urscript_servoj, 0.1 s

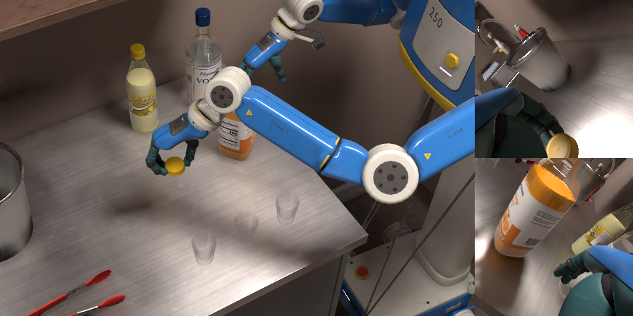R joints -25 20 7 140 22 -77 6, 366 -297 73, 1 2 -100, 100 -1 1, 96, tips 15 -12 123, 21 106 124, 4 106 125. L joints 57 7 -37 72 19 -80 39, 669 -77 169, -1 0 -100, -98 20 1, 31, tips 17 -23 124, 22 -69 125, 4 -69 125. Torso joints 771. Base. Camera 990 839 1303, -29 -59 -76, -90 43 2
servoj([-0.4303, 0.3405, 0.1142, 2.4361, 0.3757, -1.3488, 0.1102]) # right
rq_move(0) # right
set_thumb([0.015, -0.012, 0.123]) # right
set_index([0.021, 0.106, 0.124]) # right
set_middle([0.004, 0.106, 0.125]) # right
servoj([0.9936, 0.1160, -0.6432, 1.2543, 0.3390, -1.3910, 0.6725]) # left
rq_move(172) # left
set_thumb([0.017, -0.023, 0.124]) # left
set_index([0.022, -0.069, 0.125]) # left
set_middle([0.004, -0.069, 0.125]) # left
set_torso([0.771])
set_base([0.000, 0.000, 0.0000])

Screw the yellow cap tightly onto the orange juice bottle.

servoj([-0.4705, 0.2749, 0.1757, 2.4386, 0.4746, -1.2697, 0.1455]) # right
servoj([1.0192, 0.1410, -0.6973, 1.3418, 0.3767, -1.4598, 0.7479]) # left
rq_move(211) # left
set_thumb([0.020, -0.059, 0.111]) # left
set_index([0.020, -0.044, 0.116]) # left
set_middle([0.005, -0.055, 0.120]) # left
